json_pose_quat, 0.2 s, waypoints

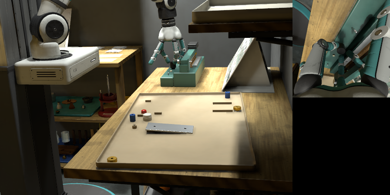R 442 374 80, 7 0 -100, 92 -38 7, 31, tips 0 -24 147, 113 -37 129, 13 19 146, -14 19 147, -113 -36 130. Base. Camera 762 -1355 438, -24 93 -29, 97 23 -6
{"arm": {"position": [0.442, 0.374, 0.080], "rotation": [0.020, 0.831, 0.555, 0.029], "gripper": 0.031, "thumb": [0.000, -0.024, 0.147], "index": [0.113, -0.037, 0.129], "middle": [0.013, 0.019, 0.146], "ring": [-0.014, 0.019, 0.147], "little": [-0.113, -0.036, 0.130]}, "base": [0.000, 0.000, 0.000]}

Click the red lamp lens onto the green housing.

{"arm": {"position": [0.442, 0.374, 0.100]}}
